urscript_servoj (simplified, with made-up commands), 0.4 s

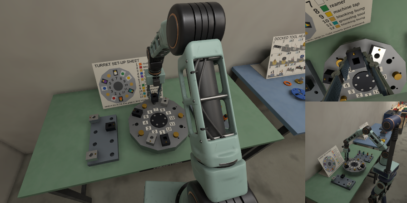R joints -14 43 2 89 -1 47 3, 565 147 114, 1 0 -100, 23 -97 0, 39. Torso joints 440. Base. Camera -2 138 724, 65 2 -76, 3 -100 0
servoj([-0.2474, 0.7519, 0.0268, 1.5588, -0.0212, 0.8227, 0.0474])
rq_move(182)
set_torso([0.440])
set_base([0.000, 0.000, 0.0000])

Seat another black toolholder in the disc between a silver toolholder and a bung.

servoj([-0.2465, 0.8043, 0.0272, 1.5613, -0.0213, 0.7681, 0.0463])
rq_move(204)
